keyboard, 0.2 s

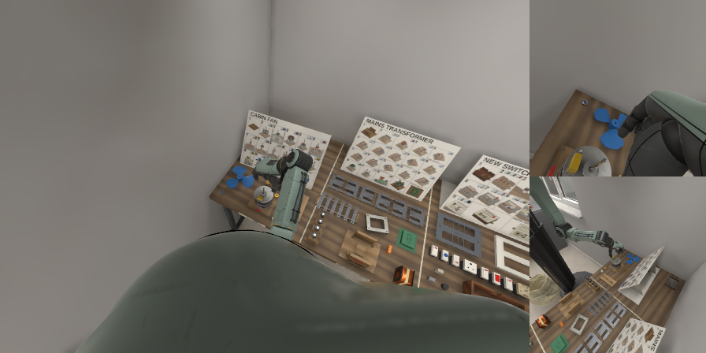R 2 822 491, -4 100 -5, -77 0 63, 51, tips 20 9 149, 20 105 150, 7 52 89, -13 48 80. Base. Head -17 57. Camera 1001, 0 84 54, 100 0 0

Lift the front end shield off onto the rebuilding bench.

> a3 f1 s1 q4 x9 thumb 0 3 -3 index 1 -7 -12
